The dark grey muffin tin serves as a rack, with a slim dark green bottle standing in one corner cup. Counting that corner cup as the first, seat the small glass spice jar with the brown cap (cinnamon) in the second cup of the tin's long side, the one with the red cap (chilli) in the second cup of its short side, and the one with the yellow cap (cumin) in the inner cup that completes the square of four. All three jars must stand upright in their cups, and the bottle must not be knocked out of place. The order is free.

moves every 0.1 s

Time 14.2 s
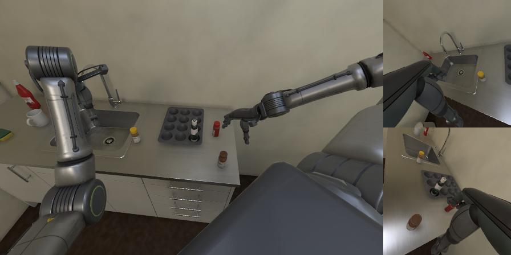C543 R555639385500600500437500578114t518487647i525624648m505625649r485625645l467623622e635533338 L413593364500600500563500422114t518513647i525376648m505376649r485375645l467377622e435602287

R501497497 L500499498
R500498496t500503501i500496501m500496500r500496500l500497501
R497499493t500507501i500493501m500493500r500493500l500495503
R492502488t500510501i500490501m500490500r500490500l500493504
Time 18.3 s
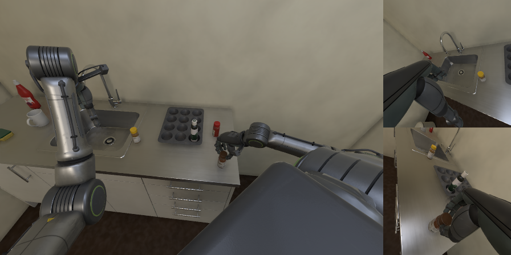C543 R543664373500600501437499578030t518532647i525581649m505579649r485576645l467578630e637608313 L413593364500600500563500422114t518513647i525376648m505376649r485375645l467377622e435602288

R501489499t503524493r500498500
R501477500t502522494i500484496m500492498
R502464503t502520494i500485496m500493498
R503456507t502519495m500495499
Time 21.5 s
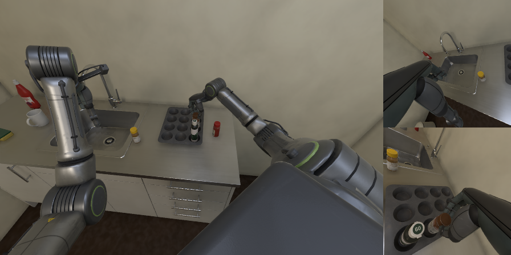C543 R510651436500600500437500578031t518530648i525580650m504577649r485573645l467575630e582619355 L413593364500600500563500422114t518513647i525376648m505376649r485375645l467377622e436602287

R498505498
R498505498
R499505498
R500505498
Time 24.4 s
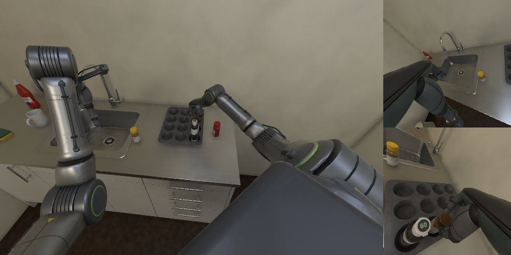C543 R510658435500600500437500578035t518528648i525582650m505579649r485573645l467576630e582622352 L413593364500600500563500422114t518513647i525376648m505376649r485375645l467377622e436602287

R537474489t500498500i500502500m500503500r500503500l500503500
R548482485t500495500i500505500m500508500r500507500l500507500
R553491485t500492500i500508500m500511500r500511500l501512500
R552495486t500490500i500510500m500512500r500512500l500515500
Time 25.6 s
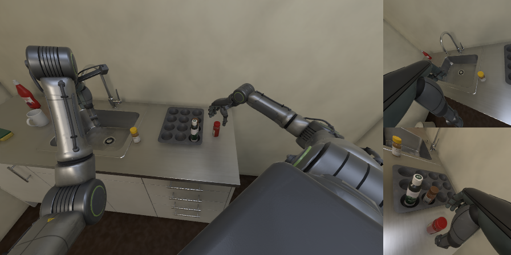C543 R541654428500600500437500578081t518506648i525605650m505606649r485606645l467608629e614606344 L413593364500600500563500422114t518513647i525376648m505376649r485375645l467377622e435602287

hold
R501501499500500501500t500502500m500498500r500499500l500497501
R501504500t500506500i500497500m500495500r500495500l500494501
R502510501t500509500i500494500m500491500r500492500l500491501
R502514502t500511500i500491500m500490500r500489500l500490500
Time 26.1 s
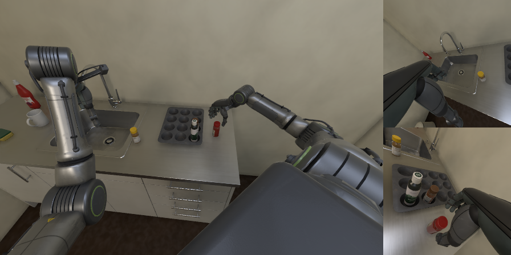C543 R541657428499600500437500578069t518513648i525601650m505599650r485600645l467600631e614607344 L413593364500600500563500422114t518513647i525376648m505376649r485375645l467377622e435602287

R501516501t500511500i500491500m500489500r500489500l500490499
R501515500t500510500i500490500m500489500r500489500l500490499
R500512498t500509500i500490500m500489500r500489500l500490500
R501509498t500509500i500489500m500489500r500489500l500490500
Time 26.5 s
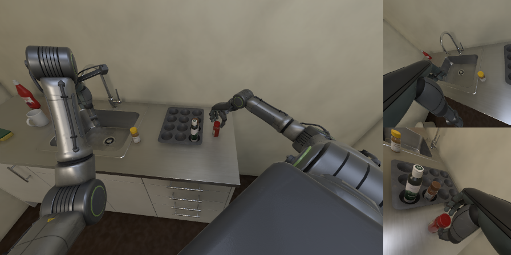C543 R542662429499600500437500578044t518525648i525589650m505585650r485586645l467587630e612611343 L413593364500600500563500422114t518513647i525376648m505376649r485375645l467377622e435602287

R500505498t500510500i500489500m500494500r500495500l500494500
R500502498t499503500m500494500r500495500l500495500
Ri500497499m500499499r500497500
Rt501512497i500492498m500495499r500493500l500495500
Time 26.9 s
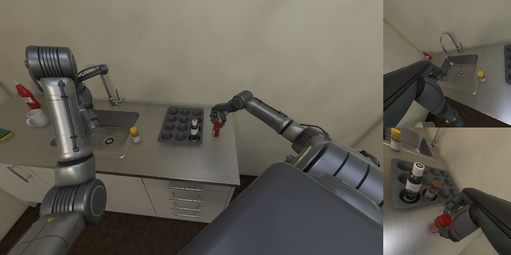C543 R542663429499600500437500578034t518528648i525581650m505580649r485579645l467580630e612612342 L413593364500600500563500422114t518513647i525376648m505376649r485375645l467377622e435602287

Rt502525492i500487496m500494497
Rt503529491i499485496m500493498
Rt502525492
Rt502524493i499484496m500491497r500499500l500499500
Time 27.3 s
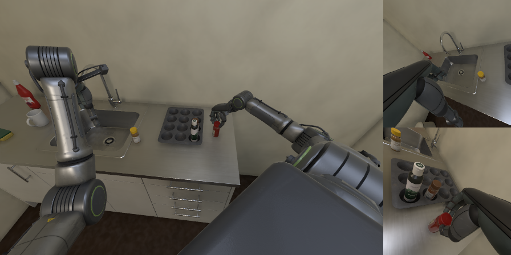C543 R542663429499600500437500578031t518532647i525582649m504580649r485575645l467577630e612612342 L413593364500600500563500422114t518513647i525376648m505376649r485375645l467377622e435602287

R500497499t502522494
R500488498t502521494i500485496
R501476498t502520495m501493498
R499460499t501518495i499487497
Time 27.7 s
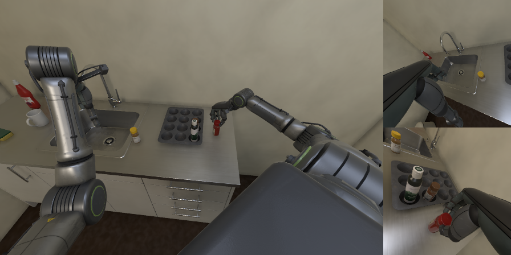C543 R542659428499600500437500578031t518532648i526581649m504580649r485574645l467576630e613610342 L413593364500600500563500422114t518513647i525376648m505376649r485375645l467377622e435602287

R498447500t501517495
R495437499t501517496i499488497
R495431498t501514496i499489497m500494498
R494430496t501515496
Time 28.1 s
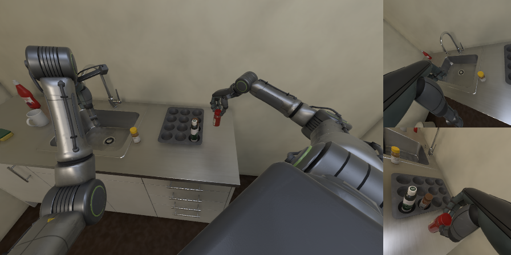C543 R540641429499600500437499578031t518531648i525581650m505580649r485574645l467576630e617597348 L413593364500600500563500422114t518513647i525376648m505376649r485375645l467377622e435602287

R493432494
R487435493t501518495i500489497
R481438492i500488497m501494498
R473442492
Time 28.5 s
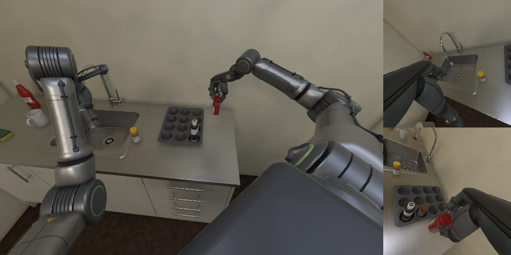C543 R535616427499600500437499578031t518531648i525581649m505579649r485574645l467576630e618582354 L413593364500600500563500422114t518513647i525376648m505376649r485375645l467377622e435602287

R465447491t501518495
R455457489
R448467486
R443483484
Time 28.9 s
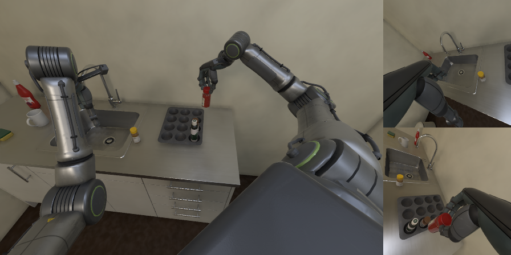C543 R520602424499600500437500578031t518531648i526581649m505579649r485574645l467576630e605583362 L413593364500600500563500422114t518513647i525376648m505376649r485375645l467377622e435602287

R442497484
R442514485500500499500
R444526487
R452539488
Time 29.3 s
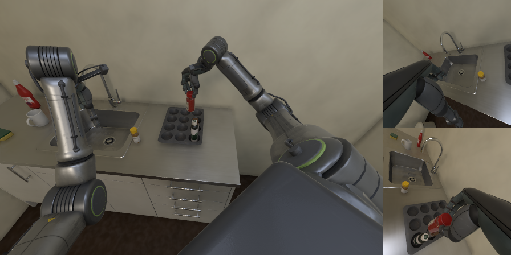C543 R500607419500600500437500578031t518531648i526581649m505579649r485574645l467576630e582599367 L413593364500600500563500422114t518513647i525376648m505376649r485375645l467377622e436602287

R461548489
R472555489
R479557491
R485557494
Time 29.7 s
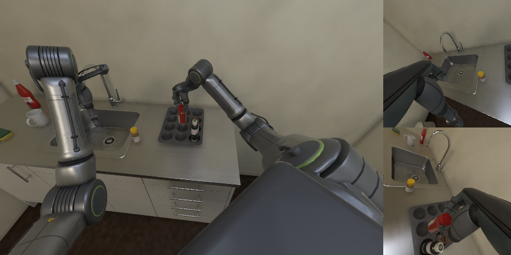C543 R490627416500600499437501578031t518531648i526581649m505579649r485574645l467576630e569617360 L413593364500600500563500422114t518513647i525376648m505376649r485375645l467377622e436602287

R489557497
R492553499
R495546500
R498536499
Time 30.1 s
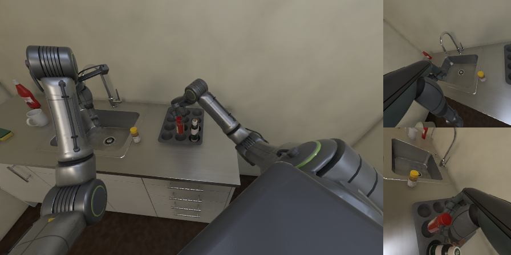C543 R487646417500600499437501578031t518531648i526581649m505579649r485574645l467576630e565628351 L413593364500600500563500422114t518513647i525376648m505376649r485375645l467377622e436602287

R499525498
R500514498
hold
hold
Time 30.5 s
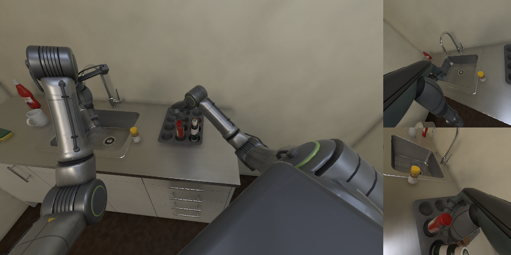C543 R487651417500600500437500578031t518531648i526581649m505579649r485574645l467576630e565632348 L413593364500600500563500422114t518513647i525376648m505376649r485375645l467377622e436602287

hold
R499503499
R499509499t502518495i499488497
R499517500
R499521500
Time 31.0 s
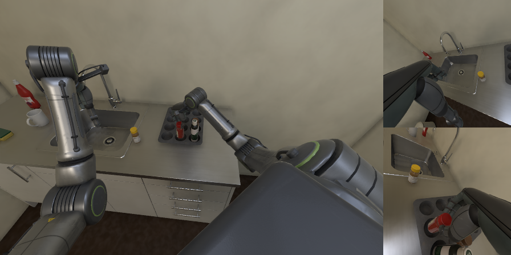C543 R487653417500600500437500578031t519531648i526581649m505579649r485574645l467576630e564633347 L413593364500600500563500422114t518513647i525376648m505376649r485375645l467377622e436602287

R500521500
R500518498
R500513498
R500509498
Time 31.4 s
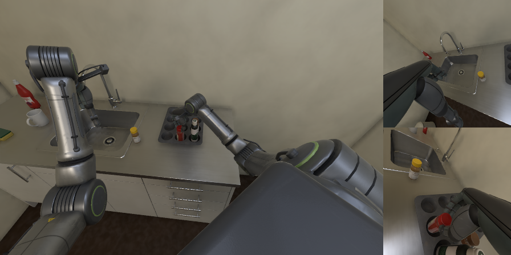C543 R487661417500600500437500578031t519531648i525581649m505579649r485574645l467576630e563636343 L413593364500600500563500422114t518513647i525376648m505376649r485375645l467377622e436602287

R500504499
R501502499
hold
hold
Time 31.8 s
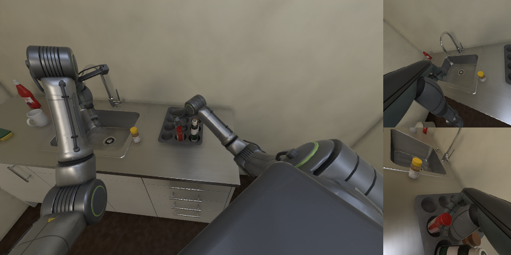C543 R487663418500600500437500578031t519531647i525581649m505579649r485574645l467576630e563636344 L413593364500600500563500422114t518513647i525376648m505376649r485375645l467377622e436602288

Rt501514497i499491498m500495499
R500499499t500505499i500497499m500498499
R499492499t500499500i500501500m500501500
R495484499r500501500l500501500
R480475499i500501500m500501500r500502500l500502500
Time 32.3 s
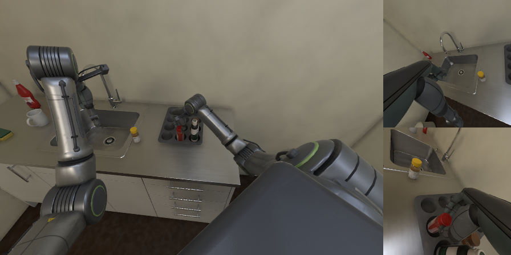C543 R486661418500600500437500578034t519529648i525583649m505581649r485574645l467577630e563636344 L413593364500600500563500422114t518513647i525376648m505376649r485375645l467377622e436602287

R464471497t500499500i500501500m500501500
R448474496t500498500i500503500m500503500r500504500l500504500
R439481495t500493500i500506500m500507500r500508500l500509500
R435488496t500491500i500508500m500510500r500515500l500515500
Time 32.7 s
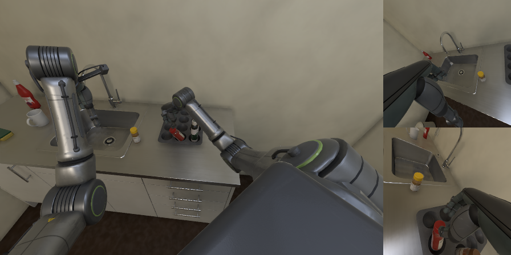C543 R471653417500600500437500578040t519527648i526586650m505584649r485579645l467582630e547634347 L413593364500600500563500422114t518513647i525376648m505376649r485375645l467377622e436602287

R435492497t499489500i500510500m500511500r500516500l501516500
R435494498t499489501i500510500m500511500r500516500l501514500
R434496497t500489501i499511500m500511500r500513500l500512500
R434499495t500489500i499510500m500511500r500512500l500510500
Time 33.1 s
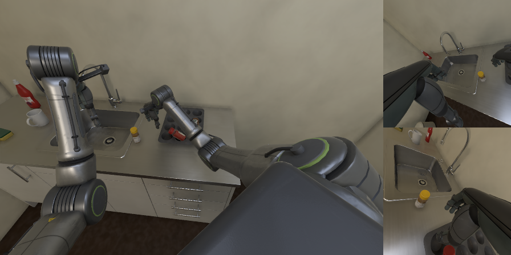C543 R448651417500600499437501578067t518513649i525599650m505598649r485599645l467601630e525630346 L414593364500600500563500422114t518513647i525376648m505376649r485375645l467377622e436602287

R436501493
R442503493l501503499
R451504494
R465506496l500501500
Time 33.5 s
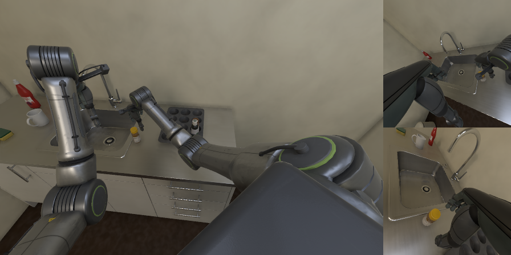C543 R428652415501600499437501578081t518506648i525605650m505605649r485606645l468608629e507624344 L414593364500600500563500422114t518513647i525376648m505376649r485375645l467377622e437602287

R478507497l500500501
R490506498l499500500
hold
Rl500501500
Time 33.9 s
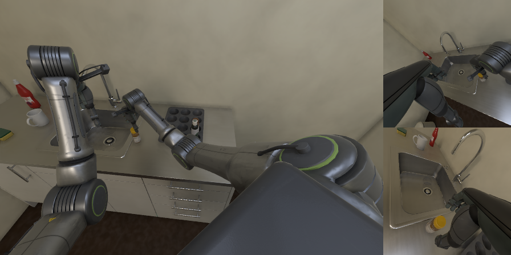C543 R422654415500600500437501578081t518506648i525605650m505605649r485606645l467608629e503622342 L414593364500600500563500422114t518513647i525376648m505376649r485375645l467377622e437602287

Rl501499500
Rl501500500
R500499499t500502500m500498500r500499500l500497501
R499502499t500506500i500497500m500495500r500495500l500494501
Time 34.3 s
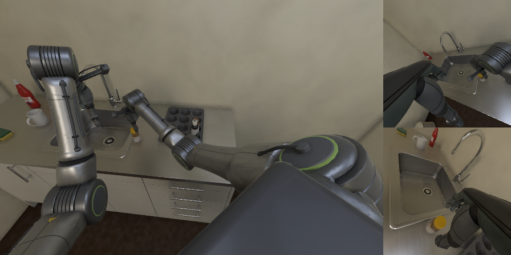C543 R422655415500600500437500578080t518506648i525605650m505605649r485606645l467607630e503622342 L414593364500600500563500422114t518513647i525376648m505376649r485375645l467377622e437602287

R499506500500499500500t500509500i500493500m500491500r500492500l500490501
R498511499t500511500i500490500m500490500r500490500l500490500
R498514499t500511500i500490500m500489500r500489500l500490499
R498516498t500511500i500490500m500489500r500489500l500490500
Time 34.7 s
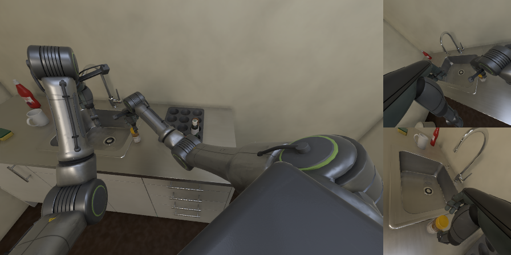C543 R421659415500600500436501577056t518519648i525594650m505592649r485593645l468592630e502622342 L414593364500600500563500422114t518513647i525376648m505376649r485375645l467377622e437602287

R499515498t500509500i500489500m500489500r500489500l500490500
R500513499t500509500i500489500m500489500r500489500l500490500
R500509499t500509500m500494500r500494500l500496500
R501505499t500504500i500494500m500494500r500494500l500496500
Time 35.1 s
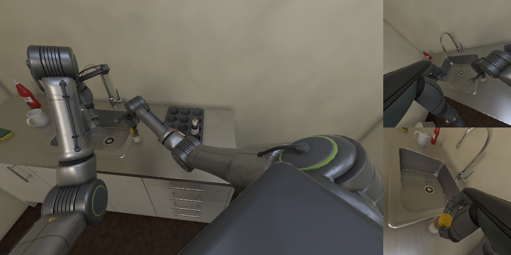C543 R421663415500600500436500577035t518528648i525582650m505581650r485582645l467583630e502623341 L414593364500600500563500422114t518513647i525376648m505376649r485375645l467377622e437602287

Rt500504499i500496499m500498499r500495500l500497500
R501501499t501517495i500489497m500494498r500494500l500495500
Rt503530490i500484495m500492497
hold
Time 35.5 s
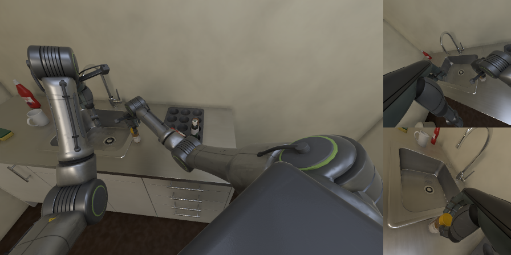C543 R421664416500600500436500577030t519531647i525580649m504580649r485575645l467578630e502623341 L414593364500600500563500422114t518513647i525376648m505376649r485375645l467377622e437602288

Rt502528491i499483495m501490497r500498500l500498500
Rt502526492
R501498498t501524493i499484496
R502490499t501523493i499486496
R503478500t501521494m500491497
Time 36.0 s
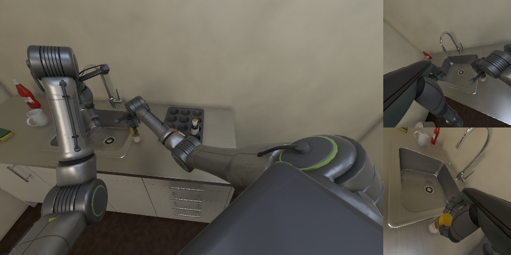C543 R421663416500600500436500577031t518531647i525580649m505580649r485574645l467576630e503623341 L414593364500600500563500422114t518513647i525376648m505376649r485375645l467377622e437602287

R505460502t500514497i499490498m500493498
R510446504t500513497
R522443507t501515497
R535448510t501513497i500492498m501494498
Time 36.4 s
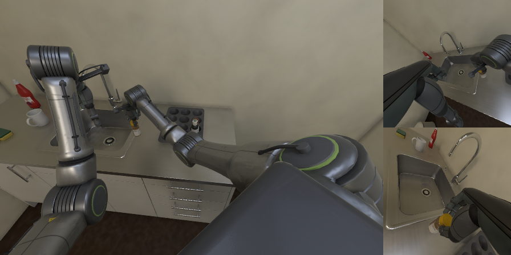C543 R425648417500600500437500577031t518530648i525580650m504579649r485574645l467576630e505620346 L414593364500600500563500422114t518513647i525376648m505376649r485375645l467377622e437602287

R547461513500500500500t501512497i500493498m501495498
R554472515t501511497i500494498
R559482516t501513497i499493498
R562486516t501517496i499491498m500494498
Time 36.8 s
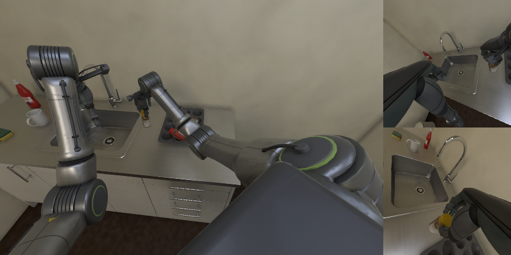C543 R439638422499600501437499577032t518530648i525580649m505580649r485574645l467576630e518620353 L414593364500600500563500422114t518513647i525376648m505376649r485375645l467377622e437602287

R565492516t501520495i499489497m500493498
R566495516
R567501516t501517496i500490498
R567506516t501516496
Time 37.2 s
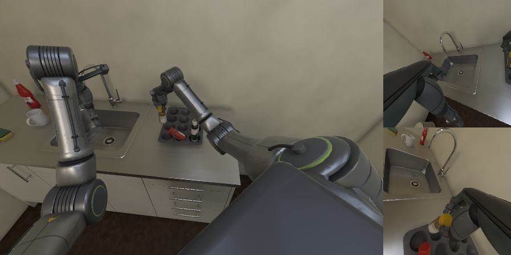C543 R462636428500600501436499577031t518531648i525580649m504580650r485574645l467576630e539620359 L414593364500600500563500422114t518513647i525376648m505376649r485375645l467377622e436602287

R565513516t501515496
R560518516t501513497i499492498m501493498
R546526512500501500500t501512497m501494498
R531531508t501513497
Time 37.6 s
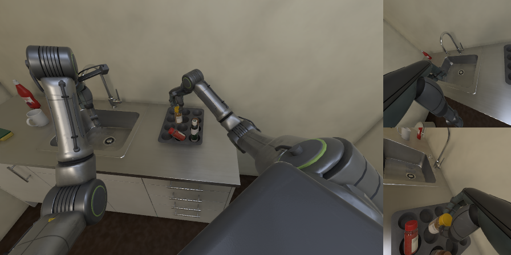C543 R485642435500600500437500577031t518530648i525580650m505580650r485574645l467576630e558620359 L413593364500600500563500422114t518513647i525376648m505376649r485375645l467377622e436602287

R516529503
R507523501
R502512499
R501505498
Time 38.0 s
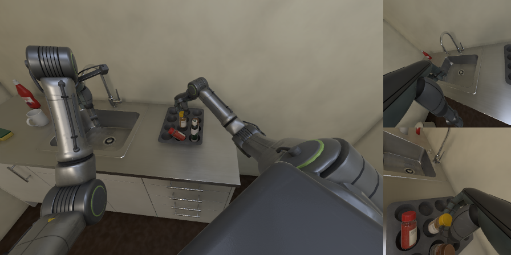C543 R490652437500600500437500578031t518530648i525580650m505580650r485574645l467576630e562623357 L413593364500600500563500422114t518513647i525376648m505376649r485375645l467377622e436602287

hold
hold
hold
hold
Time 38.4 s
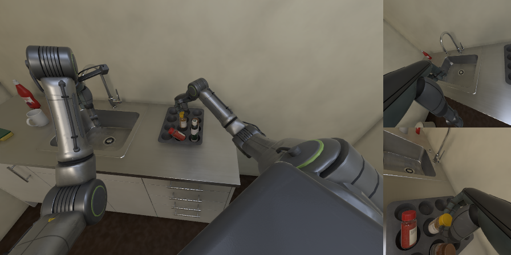C543 R490652437500600500437500578031t518530648i525580650m505580650r485574645l467576630e562623356 L413593364500600500563500422114t518513647i525376648m505376649r485375645l467377622e436602287

hold
hold
R499497498
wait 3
R498502500
R496507501
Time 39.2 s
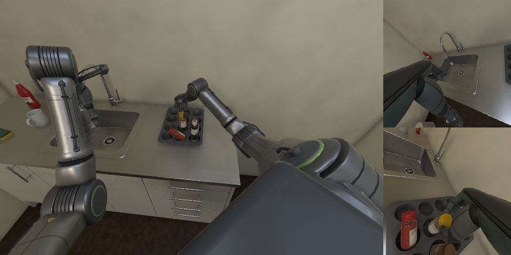C543 R489652437500600500437500578031t518530648i525580650m505580650r485574645l467576630e561623357 L413593364500600500563500422114t518513647i525376648m505376649r485375645l467377622e436602287

R496515501
R497519501
R497520500
R497517500
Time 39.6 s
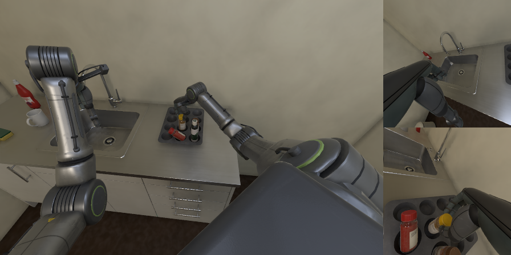C543 R488658438500600500437500578031t518530648i525580650m505580650r485574645l467576630e559625355 L413593364500600500563500422114t518513647i525376648m505376649r485375645l467377622e436602287

R498512499
R500508499
hold
R500501498
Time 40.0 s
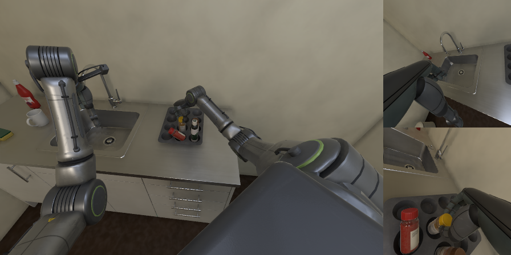C543 R488663438500600500437500578031t518530648i525579650m505580650r485574645l467576630e558626354 L413593364500600500563500422114t518513647i525376648m505376649r485375645l467377622e436602287

hold
hold
Rt501507499i500496499m500497499
R500497498t501500500i500501500m500500501
R500491498t500499500m500501500r500501500l500501500
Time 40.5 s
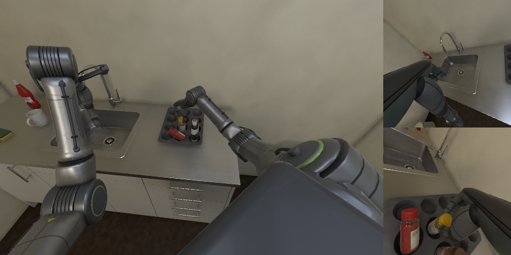C543 R488662438500600500437500578034t519529648i525581650m505580650r485574645l467576630e558626354 L413593364500600500563500422114t518513647i525376648m505376649r485375645l467377622e436602287

R500482498i500501500
R500467498t499500500m500501499r500502500l500502500
R502455497t500499500i500501500m500501500r500502500l500502500
R505446498t500495500i500505500m500506500r500506500l500506500
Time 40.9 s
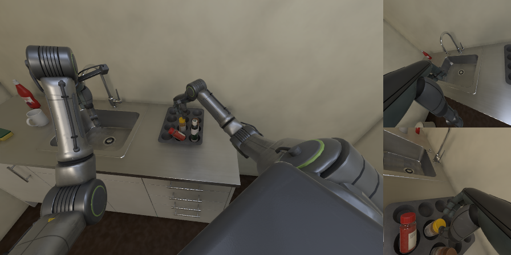C543 R488651438500600501437499578036t518528648i525582650m505582650r485576645l467579630e560623356 L413593364500600500563500422114t518513647i525376648m505376649r485375645l467377622e436602287

R509444499t500492500i500509500m500509500r500511500l500512500
R518446502t500490500i500510499m500510499r500515500l500515500
R528452505t500494500r500512500l500512500
R537463506t500498500
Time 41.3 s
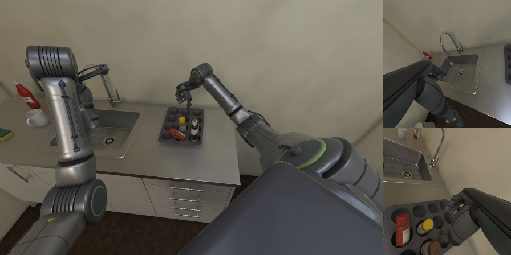C543 R495634439500600501437499578056t518518648i525592649m505592649r485592645l467594630e566614363 L413593364500600500563500422114t518513647i525376648m505376649r485375645l467377622e436602287

R540473506i500501500m500501500
R535483504
R526490503
R514494501
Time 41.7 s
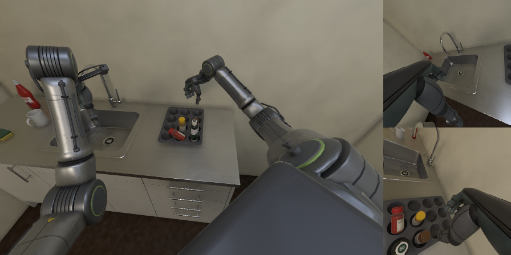C543 R506628441500600501437499578056t518519648i525593649m505593649r485593645l467595630e577607364 L413593364500600500563500422114t518513647i525376648m505376649r485375645l467377622e435602287

R506497500
hold
hold
hold
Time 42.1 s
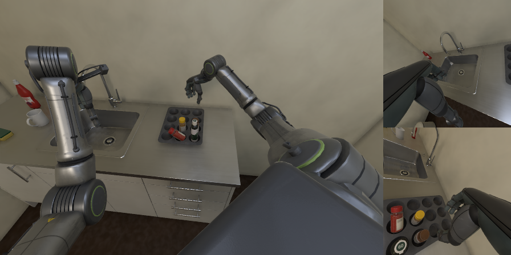C543 R507628442500600500437500578056t518519648i525593649m505593649r485593645l467595630e579606364 L413593364500600500563500422114t518513647i525376648m505376649r485375645l467377622e436602287

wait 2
R501499498
R501499498
hold
R501498498
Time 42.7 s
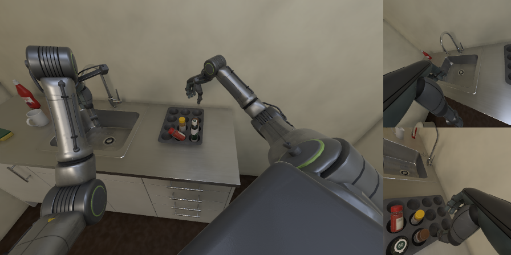C543 R507628441500600500437500578056t518519648i525593649m505593649r485593645l467595630e579606364 L413593364500600500563500422114t518513647i525376648m505376649r485375645l467377622e436602287

hold
hold
hold
R495501496501502497500t500496500i500503500m500503500r500504500l500504500
R490504493501504494500t500493500i500507500m500507500r500508500l500507500
